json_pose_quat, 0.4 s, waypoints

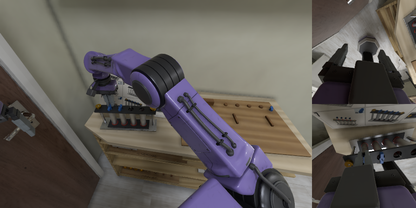R 633 -124 990, 0 0 -100, -60 -80 0, 9. L 511 186 1106, 0 0 -100, 0 -100 0, 94. Base. Head -34 43. Camera 118 -46 1426, 60 -41 -69, -56 -83 0
{"right": {"position": [0.633, -0.124, 0.990], "rotation": [0.002, 0.949, -0.316, 0.001], "gripper": 0.009}, "left": {"position": [0.511, 0.186, 1.106], "rotation": [0.000, 1.000, 0.000, 0.000], "gripper": 0.094}, "base": [0.000, 0.000, 0.000], "head": [-0.595, 0.757]}

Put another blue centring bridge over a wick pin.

{"right": {"position": [0.633, -0.124, 0.988], "rotation": [0.002, 0.949, -0.316, 0.002], "gripper": 0.022}}
